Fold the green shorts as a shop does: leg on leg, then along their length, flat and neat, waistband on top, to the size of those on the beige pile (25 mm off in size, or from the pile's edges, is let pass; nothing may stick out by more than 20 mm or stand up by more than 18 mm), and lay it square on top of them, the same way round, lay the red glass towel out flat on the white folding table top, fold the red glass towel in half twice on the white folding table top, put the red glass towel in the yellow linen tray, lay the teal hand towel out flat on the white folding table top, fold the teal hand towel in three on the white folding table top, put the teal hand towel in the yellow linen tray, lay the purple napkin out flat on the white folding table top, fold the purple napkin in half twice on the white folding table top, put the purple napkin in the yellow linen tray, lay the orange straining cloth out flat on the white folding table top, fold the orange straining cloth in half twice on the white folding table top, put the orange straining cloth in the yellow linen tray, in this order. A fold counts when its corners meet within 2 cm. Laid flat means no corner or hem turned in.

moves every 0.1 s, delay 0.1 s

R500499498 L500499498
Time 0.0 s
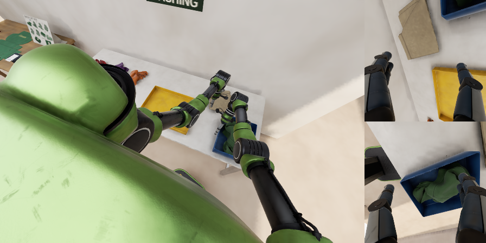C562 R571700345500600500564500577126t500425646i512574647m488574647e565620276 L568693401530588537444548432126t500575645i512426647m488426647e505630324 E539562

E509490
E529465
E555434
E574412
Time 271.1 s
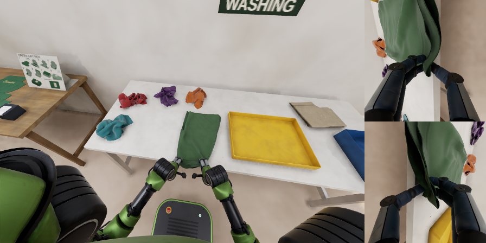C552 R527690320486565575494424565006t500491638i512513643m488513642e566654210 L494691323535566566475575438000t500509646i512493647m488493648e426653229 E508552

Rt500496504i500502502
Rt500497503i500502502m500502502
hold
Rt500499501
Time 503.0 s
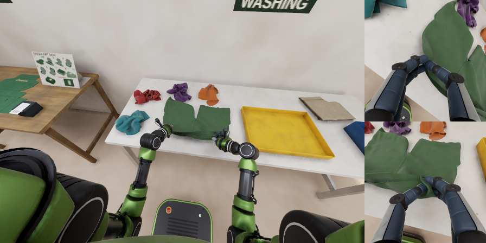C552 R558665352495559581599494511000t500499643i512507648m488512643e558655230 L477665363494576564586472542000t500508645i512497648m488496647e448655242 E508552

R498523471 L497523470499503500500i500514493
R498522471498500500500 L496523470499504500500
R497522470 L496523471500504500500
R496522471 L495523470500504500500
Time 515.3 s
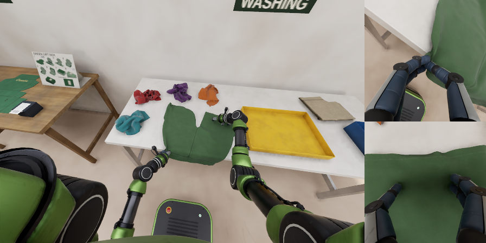C552 R578689400513587548597499475100t500441646i512558647m488559647e570641284 L474688333502576564591472531000t500507645i512501646m488495646e442644207 E508552

R499499511501496501500 L506499498
R498500513501496500500m500498500 L506499498
R499500514500496500500 L507499498
R498500515500495500500 L507499499
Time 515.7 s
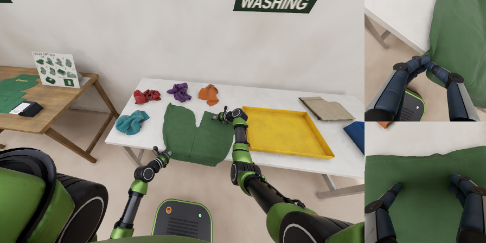C552 R577689404511586549598499479100t500441646i512558647m488558647e570639287 L476688333502577564591472531000t500507645i512501646m488495646e440644207 E508552

R499500515500495501500 L507499499
R498500514500495501500 L507500499
R498500514500496501500 L507500498
R498500514501495500500 L507500499
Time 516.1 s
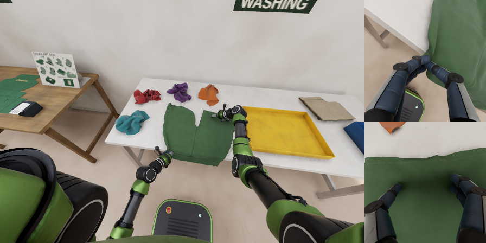C552 R577689409508587549599499485100t500441646i512558647m488558646e572634294 L478688333502577564591472531000t500507645i512501646m488495646e438645208 E508552

R498500513501496500500 L507500499
R499500511501496501500 L506500499
R499500509500497501500 L505500498
L503499499
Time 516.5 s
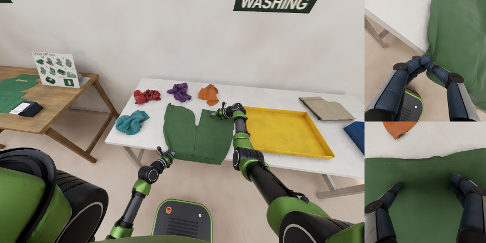C552 R576689413506586550599499489100t500441646i512558647m488558646e573629299 L480688332502577564591472531000t500507645i512501646m488495646e436645209 E508552

hold
hold
hold
hold
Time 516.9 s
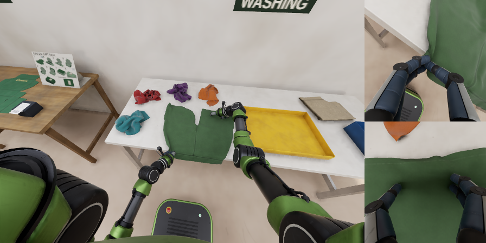C552 R576689414506586550600499490100t500441646i512558647m488558646e573627301 L481688332502576564591472531000t500507645i512501646m488495646e435645210 E508552

hold
hold
hold
hold
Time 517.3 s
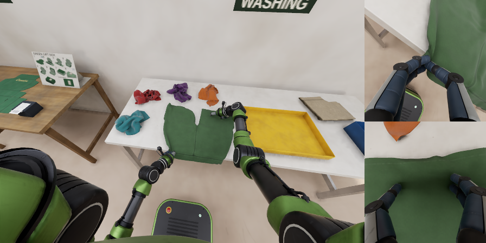C552 R576689414506586550600499490100t500441646i512558647m488558646e573627301 L481688332502576564591472531000t500507645i512501646m488495646e435645210 E508552

hold
R500492499
R499483499t500504500i500497500m500495501
R497470498502498500500i500496500m500495500
R493462495504496499500t500505500i500492500
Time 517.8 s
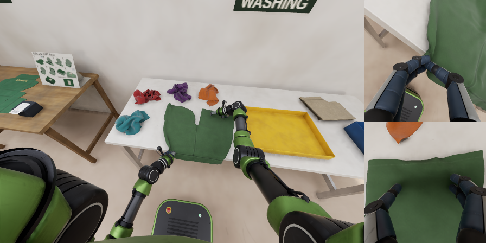C552 R576686414505586550600499490096t500443646i512557647m488556647e573627301 L481688332502577564591472531000t500507645i512501646m488495646e435645209 E508552

R486459490506495498500t500505500i500496500m500496500
R478462486506495498500t500508500i500493500m500492500
R472468482505495499500t500505500i500496500m500495500
R468474480505495499500t500508500i500492500m500492500
